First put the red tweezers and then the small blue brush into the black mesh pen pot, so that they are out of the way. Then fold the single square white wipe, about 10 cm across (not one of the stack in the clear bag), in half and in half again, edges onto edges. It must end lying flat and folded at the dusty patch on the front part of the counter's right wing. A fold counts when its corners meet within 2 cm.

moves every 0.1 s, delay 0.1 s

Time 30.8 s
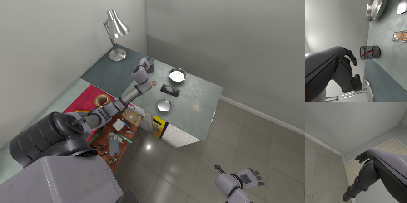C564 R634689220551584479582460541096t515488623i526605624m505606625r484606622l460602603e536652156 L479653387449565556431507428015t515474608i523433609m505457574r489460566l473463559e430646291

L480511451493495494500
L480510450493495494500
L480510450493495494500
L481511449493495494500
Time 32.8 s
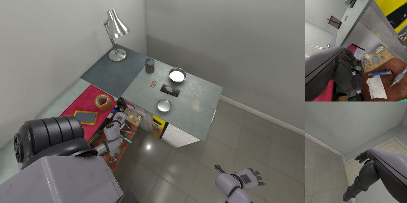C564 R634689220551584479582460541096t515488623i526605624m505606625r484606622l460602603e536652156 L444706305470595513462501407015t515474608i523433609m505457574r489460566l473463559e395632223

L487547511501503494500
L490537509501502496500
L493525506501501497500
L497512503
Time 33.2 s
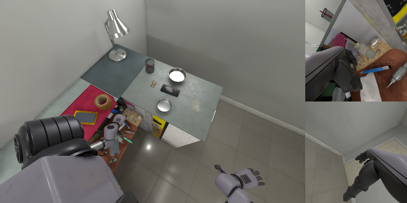C564 R633689220551584479582460541096t515488623i526605624m505606625r484606622l460602603e536652156 L439726310477596516459506409015t515474608i523433609m505457574r489460566l473463559e392634234

hold
L500500500
hold
L500503502
L500512510
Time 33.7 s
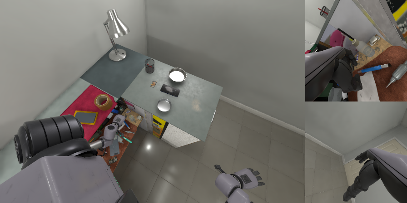C564 R634689220551583479582460541096t515488623i526605624m505606625r484606622l460602603e536652156 L438729310479596517459507409015t515474608i523433609m505457574r489460566l473463559e392635236

L500520516
L499521516
L499520511
L499518505
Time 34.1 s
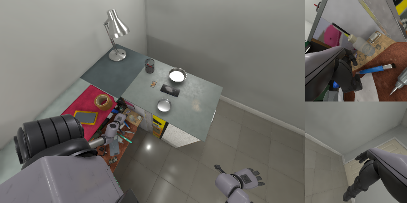C564 R634689220551583479582460541096t515488623i526605624m505606625r484606622l460602603e536652156 L438736316479596517459507409015t515474608i523433609m505457574r489460566l473463559e395639241

L500515501
L500508500
hold
hold
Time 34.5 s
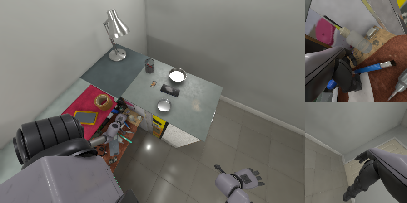C564 R634689220551583479582460541096t515488623i526605624m505606625r484606622l460602603e536652156 L438742317479596517459507409015t515474608i523433609m505457574r489460566l473463559e398641244

L499501500
L500502500
L500503500
L500503500
L500500500
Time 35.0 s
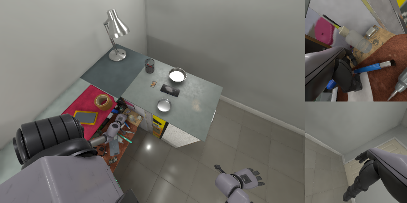C564 R634689220551583479582460541096t515488623i526605624m505606625r484606622l460602603e536652156 L437743317479596517459507409015t515474608i523433609m505457574r489460566l473463559e399641245

hold
Lt501500501
Lt501500501
hold
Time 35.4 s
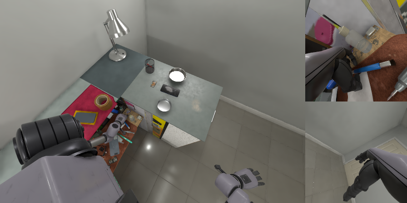C564 R634689220551584479582460541096t515488623i526605624m505606625r484606622l460602603e536652156 L437743317479596517459507409015t515474608i523433609m505457574r489460566l473463559e399641245

hold
Lt500499500i500501500
Lt500496500i499505500
hold
Li499505500
Lt500498500i499505500
Lt500498500i499505500
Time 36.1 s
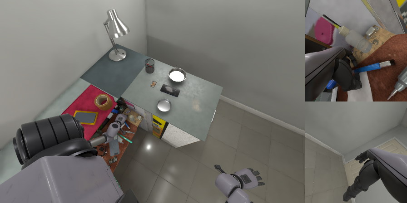C564 R634689220551583479582460541096t515488623i526605624m505606625r484606622l460602603e536652156 L437743317479596517459507409009t515471608i522438609m505457574r489460566l473463559e398641245

Lt500498500i499505500
Lt500497500i499505500
L500500500t500497500i499505500
Lt501501501i500501500
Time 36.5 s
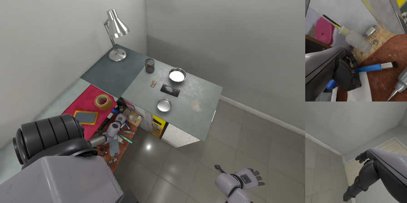C564 R634689220551583479582460541096t515488623i526605624m505606625r484606622l460602603e536652156 L437743317479596517459507409004t515469608i522443610m505457574r489460566l473463559e399641245

Lt501497499i500503498m500500499
Lt501494498i499506497m500500497r500500497l500500498
Lt501492497i499508496
Lm500500497r500500497l500500497
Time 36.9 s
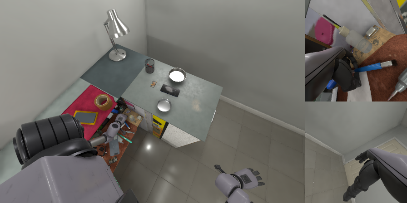C564 R634689220551583479582460541096t515488623i526605624m505606625r484606622l460602603e536652156 L437743317479596517459507409002t515468608i522445609m505457573r489460565l473463559e398641245

Lm500500497r500500497
Lt501493498m500500497r500500497l500500498
Lm500500497l500500498
Lm500500497r500500497l500500498
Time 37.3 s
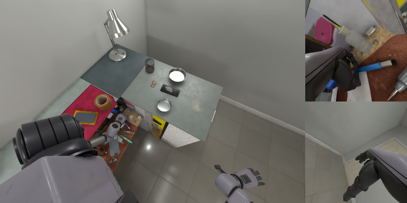C564 R634689220551583479582460541096t515488623i526605624m505606625r484606622l460602603e536652156 L437743317479596517459507409001t515467608i522446609m505457569r489460561l473463556e398641245

hold
Lt502493497m500500497r500499497l500499498
hold
hold
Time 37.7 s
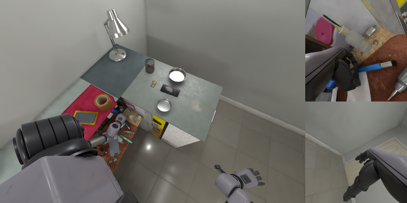C564 R634689220551583479582460541096t515488623i526605624m505606625r484606622l460602603e536652156 L437743317479596517459507409001t514467608i522446610m505457566r489460558l473463554e398641245

L501496499m500499498r500499499l500499498
L502491499
L501488497500499500500
L501486496499497501500i499507496m500499499r500499499l500499499
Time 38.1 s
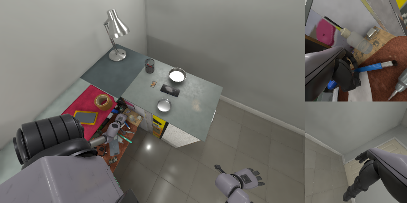C564 R634689220551583479582460541096t515488623i526605624m505606625r484606622l460602603e536652156 L438741317479596517459507409001t515467608i522446610m505456563r488458557l473461552e398641244

L499481492499494504500
L498477487498492506500
L497477486498491506500
L497479488498492506500
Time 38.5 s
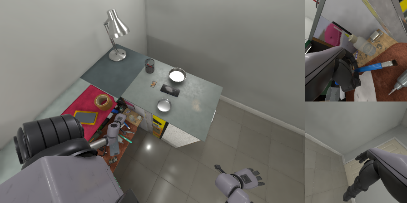C564 R634689220551583479582460541096t515488623i526605624m505606625r484606622l460602603e536652156 L437733313474596513466503406002t515467608i522446610m505455563r488457556l472460551e397639237

L499487493499495504500
hold
hold
hold
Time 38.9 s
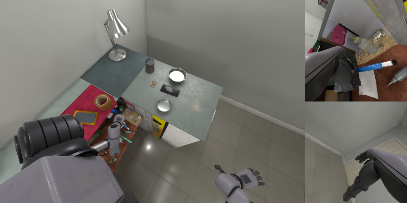C564 R634689220551583479582460541096t515488623i526605624m505606625r484606622l460602603e536652156 L436727309468594509473500404002t515467608i522446610m505455563r488457556l472460551e397638233

L504486496500500501500
L508471492
L511458489501501502500
L512453488501502503500
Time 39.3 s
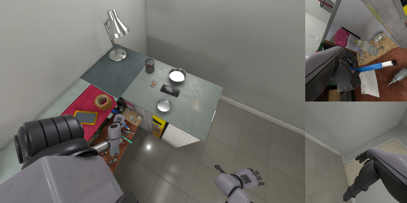C564 R634689220551583479582460541096t515488623i526605624m505606625r484606622l460602603e536652156 L438721308467594509473500404002t515467608i522446610m505455563r488457556l472460551e397636229

L513449490501502503500
L512447494501503502500
L510447503501505503500
L508447511501507503500
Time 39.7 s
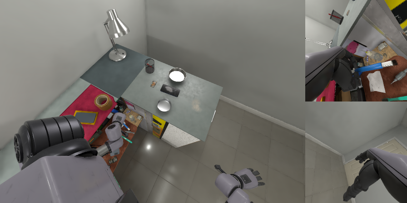C564 R634689220551583479582460541096t515488623i526605624m505606625r484606622l460602603e536652156 L443700304464593512470500405002t515467608i522446610m505455563r488457556l472460551e398633219

L508448516501508503500
L507450519501508504500
L509453525502508504500
L512459532503508504500
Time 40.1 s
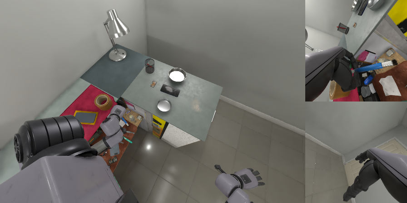C564 R634689220551584479582460541096t515488623i526605624m505606625r484606622l460602603e536652156 L446678310462591517460500409002t515467608i522446610m505455563r488457556l472460551e396633224

L515468539505507505500
L518477545506505506500
L520483548506504506500
L520484549506505506500
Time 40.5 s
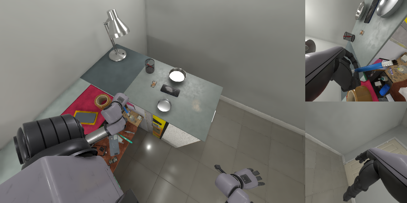C564 R634689220551583479582460541096t515488623i526605624m505606625r484606622l460602603e536652156 L452664326458587526451502413002t515467608i522446610m505455563r488457556l472460551e395639247

L519485547506505506500
L519486547506505506500
L520486548506505505500
L519485548507505505500
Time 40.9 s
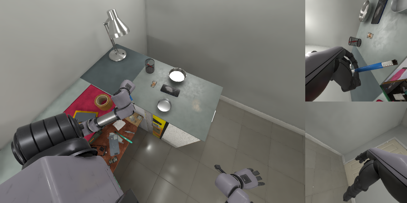C564 R634689220551583479582460541096t515488623i526605624m505606625r484606622l460602603e536652156 L460658347452580536444505417002t515467608i522446610m505455563r488457556l472460551e403643270

L518485548507505505500
L520485549507505505500
L519486548506505505500
L520486548507505506500
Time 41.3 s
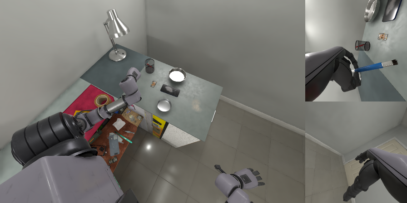C564 R634689220551583479582460541096t515488623i526605624m505606625r484606622l460602603e536652156 L467651368449573546438507422002t515467608i522446610m505455563r488457556l472460551e413643285

L519487547507506506500
L520489549507506506500
L518491550509506506500
L518494549510507507500
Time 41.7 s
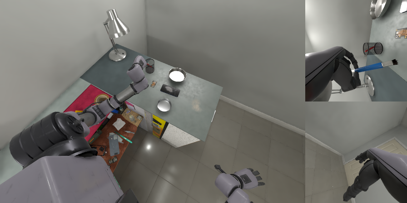C564 R634689220551583479582460541096t515488623i526605624m505606625r484606622l460602603e536652156 L475645389447563556432508427002t515467608i522446610m505455563r488457556l472460551e427643296

L517496548510507508500
L518497549511507508500
L519498550511507508500
L519500549511508508500
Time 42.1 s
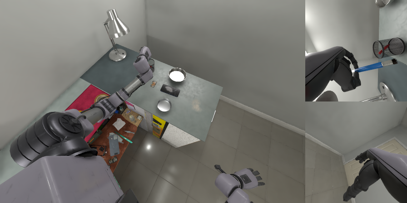C564 R634689220551583479582460541096t515488623i526605624m505606625r484606622l460602603e536652156 L482641411446549569425510434002t515467608i522446610m505455563r488457556l472460551e440640304

L520503549510507507500
L520506545507506506500
L519508536505505504500
L516509526504504503500
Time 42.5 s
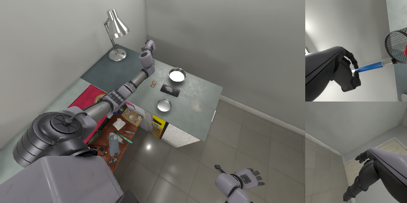C564 R634689220551583479582460541096t515488623i526605624m505606625r484606622l460602603e536652156 L489641432447533578419509442001t515467608i522446610m505455563r488457556l472460551e454632313

L509508512
L504505503
L502503499
hold
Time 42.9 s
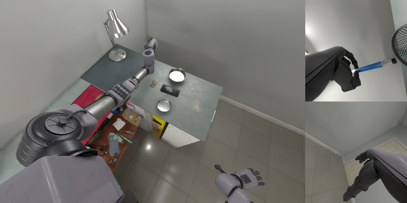C564 R634689220551583479582460541096t515488623i526605624m505606625r484606622l460602603e536652156 L493643440449529581417509444001t515467608i522446610m505455563r488457556l472460551e460626317

hold
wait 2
L501502499
hold
hold
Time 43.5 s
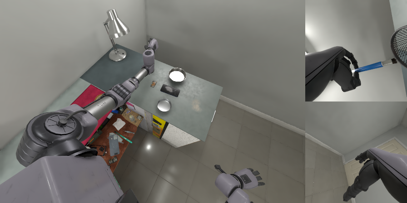C564 R634689220551583479582460541096t515488623i526605624m505606625r484606622l460602603e536652156 L494643439449529581417509445001t515467608i522446610m505455563r488457556l472460551e460626317

hold
L499508497
L499517493
L499523490
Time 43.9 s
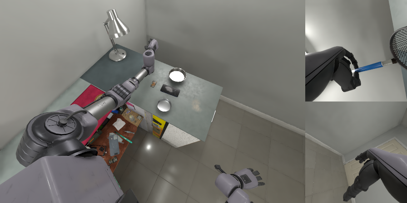C564 R634689220551583479582460541096t515488623i526605624m505606625r484606622l460602603e536652156 L494645439449529581417509445001t515467608i522446610m505455563r488457556l472460551e460627317

L499521491
L499521491499500500500
L499521492
L499522491
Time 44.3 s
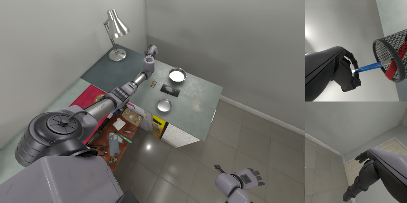C564 R634689220551584479582460541096t515488623i526605624m505606625r484606622l460602603e536652156 L493654435449529581417509445001t515466608i522446610m505455563r488457556l472460551e458630314

L499522491
L499521491
L499518493
L500511496
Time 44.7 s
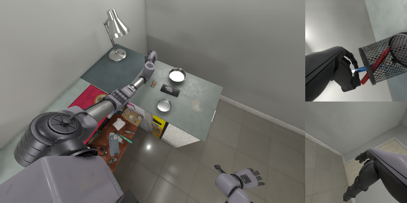C564 R634689220551583479582460541096t515488623i526605624m505606625r484606622l460602603e536652156 L493663431449530581417508445001t515466608i522446610m505455563r488457556l472460551e457632312

hold
hold
hold
hold
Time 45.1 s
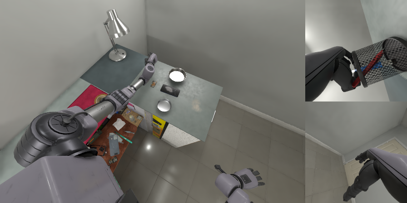C564 R634689220551583479582460541096t515488623i526605624m505606625r484606622l460602603e536652156 L493666430449530581417508445001t515466608i522446610m505455563r488457556l472460551e457632312

hold
L499499500
hold
L499499500
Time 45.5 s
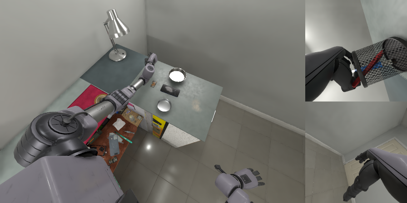C564 R634689220551583479582460541096t515488623i526605624m505606625r484606622l460602603e536652156 L493666430449530581417508445001t515466608i522446610m505455563r488457556l472460551e457632312

hold
hold
hold
Lt501497499i500504498
Lt500501500i500501500
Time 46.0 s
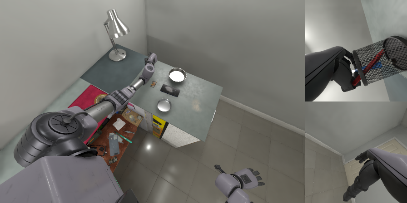C564 R634689220551583479582460541096t515488623i526605624m505606625r484606622l460602603e536652156 L493665430449530581417508445001t515466608i522446610m505455563r488457556l472460551e457633312

Li500499500
Lt500501500
Li500499500
Lt500501500i500498500
